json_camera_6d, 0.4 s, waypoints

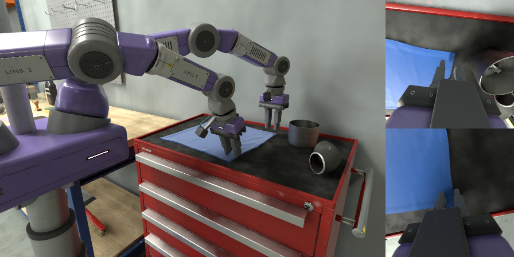R 124 69 735, 27 80 54, 73 20 -66, 24. L 306 -11 909, 6 94 35, 72 20 -66, 24. Camera 328, -2 -95 -32
{"right": {"position": [0.124, 0.069, 0.735], "rotation": [0.634, -0.567, 0.526, 0.725, 0.198, -0.659], "gripper": 0.024}, "left": {"position": [0.306, -0.011, 0.909], "rotation": [0.691, -0.289, 0.662, 0.720, 0.200, -0.664], "gripper": 0.024}}

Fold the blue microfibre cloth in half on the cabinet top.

{"right": {"position": [0.125, 0.069, 0.735], "rotation": [0.634, -0.567, 0.526, 0.725, 0.198, -0.659], "gripper": 0.024}, "left": {"position": [0.306, 0.007, 0.915], "rotation": [0.691, -0.291, 0.662, 0.720, 0.199, -0.664], "gripper": 0.024}}
